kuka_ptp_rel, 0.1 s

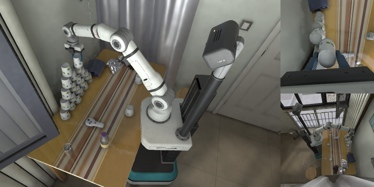R joints 31 41 68 0 71 -103, 621 -331 401, 0 1 -100, -95 30 1, 50. Torso joints 614. Base. Camera 281 649 1297, -8 -61 -79, -100 1 9

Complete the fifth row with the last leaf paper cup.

PTP_REL {A1 -0.03, A2 1.02, A3 -1.93, A4 -0.01, A5 0.92, A6 0.04}
GRIP(48.7)
